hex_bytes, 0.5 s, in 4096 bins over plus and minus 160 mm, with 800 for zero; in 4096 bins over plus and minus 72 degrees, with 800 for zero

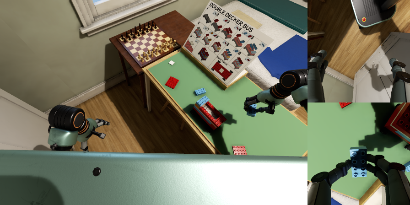R 479 615 282, -1 100 0, -93 -1 37, 25, tips 0 -21 145, 12 21 146, -12 21 146. L -255 620 148, 0 100 0, -38 -1 -92, 126, tips 0 75 145, 12 -74 147, -12 -74 147. Base. Camera 771, 0 89 46, 100 0 0

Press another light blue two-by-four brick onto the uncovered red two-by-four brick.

8017F6803800800800EAE8008008008008008008008008008038037FC800800800000800800800800800800800800800C4FE796A1
